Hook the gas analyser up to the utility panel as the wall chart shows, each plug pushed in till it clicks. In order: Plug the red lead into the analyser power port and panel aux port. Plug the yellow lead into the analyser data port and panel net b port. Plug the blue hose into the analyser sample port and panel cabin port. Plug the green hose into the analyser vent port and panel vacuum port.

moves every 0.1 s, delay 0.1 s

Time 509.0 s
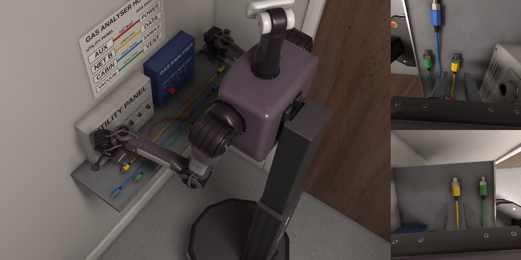C555 R537875600515597518580499440028e590822523 L436876468515597519420501560028e509823428

R505515504 L503515503
R504514504 L503513502
R504512503 L503511501
R504509501 L502509501
R502506500 L502506500
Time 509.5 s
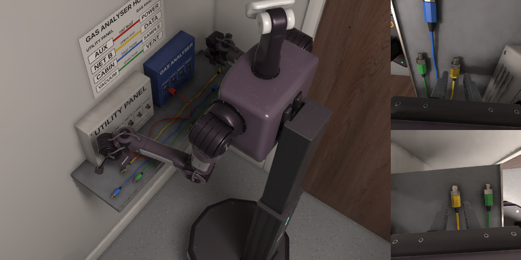C555 R539883603515597519580499440028e590822524 L437883470515597519420500561028e511823432

R500503499 L501502499
R500500499
hold
hold
R500500499
R501501500
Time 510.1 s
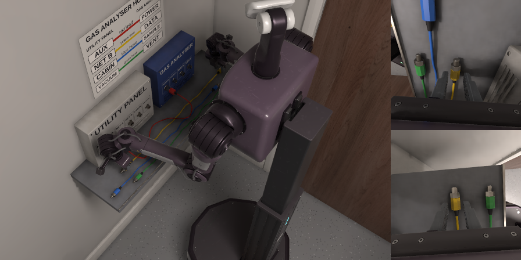C555 R539885603515597519580500440028e590822524 L437885471515597519420500560028e511822432

R501502500
R501504500500501500500
R501505500
R502505500
R502505501
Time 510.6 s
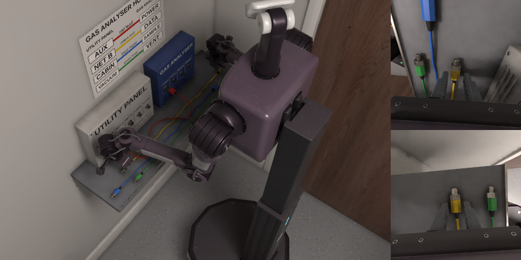C555 R540887604515597519579499439028e589822524 L437885471515597519420500560028e511822432

R502505501
R501502500
hold
R500499499500500501472
hold
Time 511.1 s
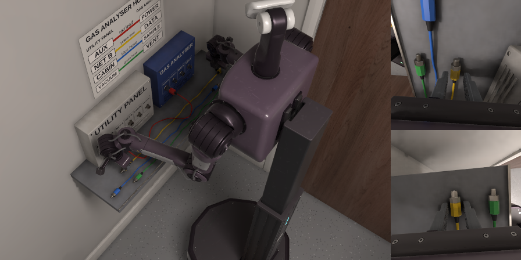C555 R540889605515597519579499439028e589821525 L437885471515597519420500560028e511822432

hold
hold
L500500499
hold
hold
hold
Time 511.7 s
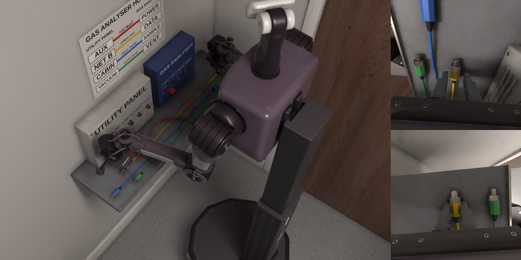C555 R540889605514597519579500439017e589822524 L437885471515597519420500560028e511822433

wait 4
L501497498
R501498499 L500495497
R501497500 L499493496
R502496501 L498491495
R502494502 L498488494
R503493503 L497484493
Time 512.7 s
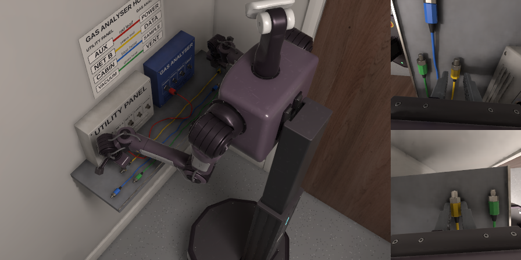C555 R541888605514597519579500439017e589822524 L437882469515597519420500560028e511823431

R503493503 L497482493
R504492504 L499482494
R504492504 L499482496
R503492504 L499481498
R503492504 L499479498
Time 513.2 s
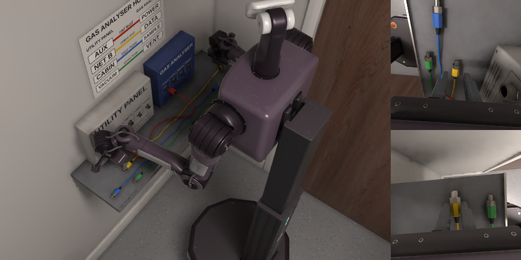C555 R542885608514597519579500439017e589821525 L435871467515597519420500560028e508824425

R504493504 L500477499499500501500
R504494504 L501476500497500502500
R504494504501499500500 L502477502496500503500
R504493505 L502482502496500503500
R504494505 L502488501495500503500
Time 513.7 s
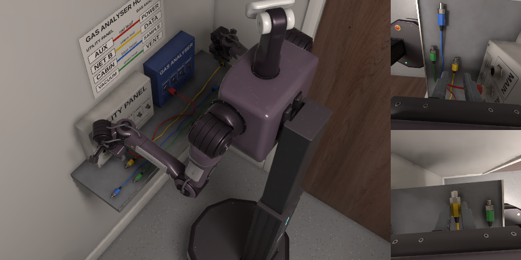C555 R544882610514597519580500440017e589821526 L435860467511598515420500560028e504824418

R503493504 L504492503495501504500
R504493503 L506495506495501504500
R505493504500499500500 L509496510494500504500
R505494504 L511496512493500505500
R504494504 L513497514493500505500
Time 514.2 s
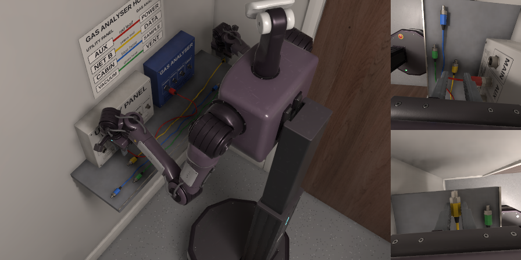C555 R546878613514597520580500440017e589821527 L438856471504600505421500561028e498823412

R503493504500499500500 L513498515494500505500
R504493505 L512499514495500504500
R505493505 L510500513495500504500
R505493505500499500500 L510502512495500504500
R504493505 L510505512496500503500
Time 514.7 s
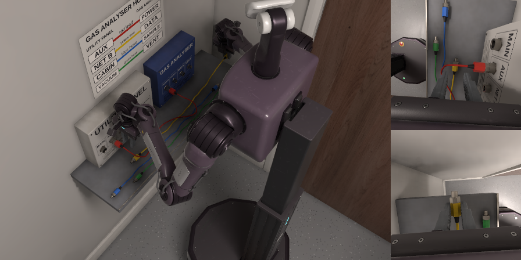C555 R549875616514597519581500441017e589820529 L445855480493599491421500561028e489820410

R503493504 L509509513497500502500
R503493504500499500500 L508512514497500502500
R503493504 L508513512497500502500
R503493503500499500500 L508514509498500502500
R503493503 L507515507498500502500
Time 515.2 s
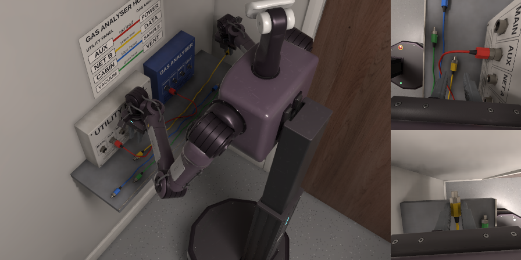C555 R550872619513597519582500443017e588819530 L450862487488598484421500561028e488819415

R504493503501499500500 L506515505
R503493503501498500500 L505515505499500501500
R503494503500498500500 L505516505
R502494503 L504515503
R501495502500499500500 L504513501500500501500
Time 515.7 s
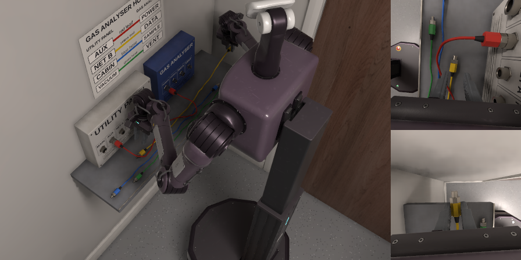C555 R552869622513597520584500445017e588819531 L453870490486597482421500561028e490820418

R501496501 L502510500
R501497500 L501508500500500500500
R501497499 L501505500
R501498499500499500500 L501502500
hold
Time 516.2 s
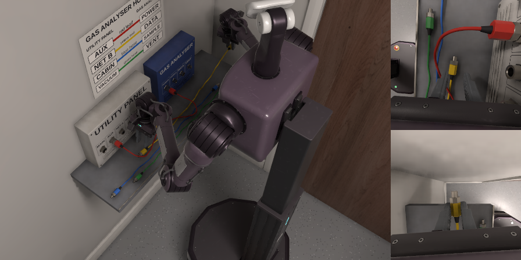C555 R552868623513597520584500446017e588819532 L454876491486597481421500561028e492821420

L500500499
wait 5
L500499498
hold
hold
hold
L500500499500500500497
L501501499500501500500
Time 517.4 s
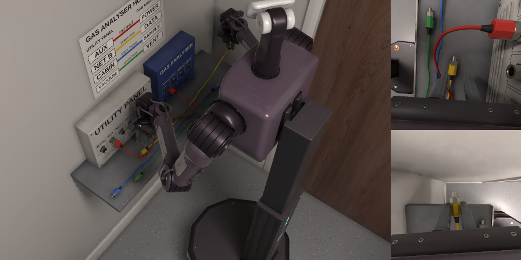C555 R552868623513597520585500447017e588819532 L454876491486597481421500561028e492821420

L501503499500501500507
L502505498500502500500
L502506497500502500500
L502507497500502500500
L502509497500502501500
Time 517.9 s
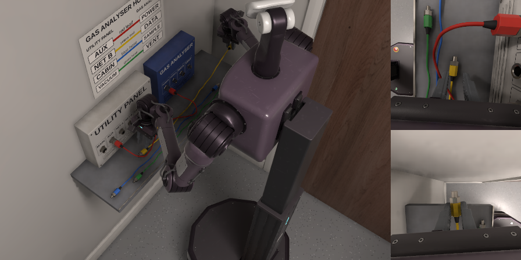C555 R552868623513597520585500447017e588819532 L455879491485597481422500563025e494821420

L502509497500502501500
L501509497500502500500
L500509497
L500509497
L500509498
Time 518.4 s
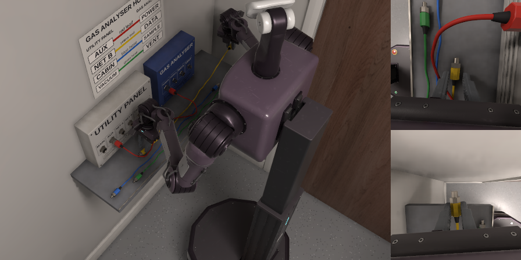C555 R552868623513597520585500447017e588819532 L455885490484597481424500565025e497822420

L499508497
L499507497
L499506498
L499504498
L499502497
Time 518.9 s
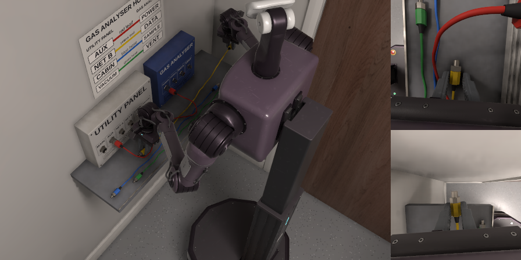C555 R552868623513597520585500447017e588819532 L454889490484597481424500565025e499823420

L500501497
hold
hold
L500500498500500500475
hold
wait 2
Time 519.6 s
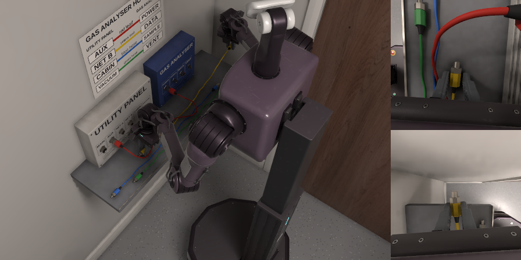C555 R552868623513597520585500447017e588819532 L454889489484597481424500565025e499823420

hold
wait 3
R499498497 L500498499
R497498495500499500500 L500496499
R495497493500498500500 L499492500
R493496491500497500500 L499489500501501500500
